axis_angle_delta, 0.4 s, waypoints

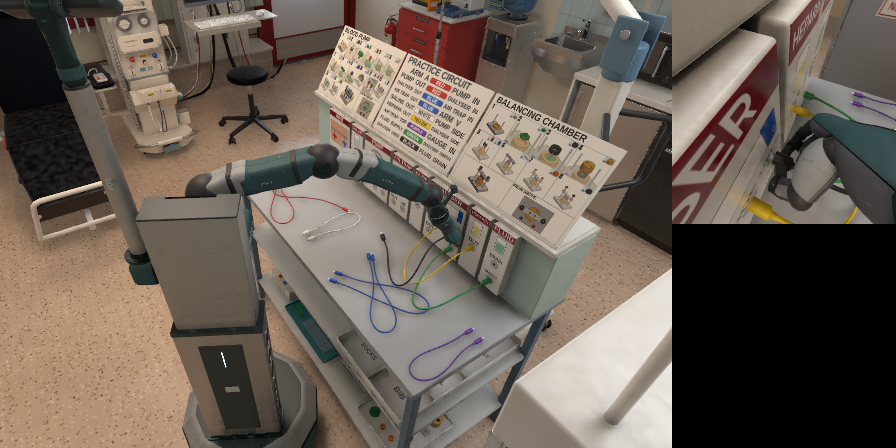R 147 -759 981, 61 -20 -77, -76 -44 -48, 4, tips 18 33 107, 18 59 109, 6 45 62. Base. Camera -963 -305 1978, 77 -4 -64, -6 -100 0

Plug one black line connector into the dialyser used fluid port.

position: 0.6 -0.7 0.5; rotation: -0.72 0.14 0.68 0.8; gripper: 0.0; thumb: 0.2 1.7 -1.1; index: 0.4 -2.1 -1.4; middle: 0.0 0.0 0.0
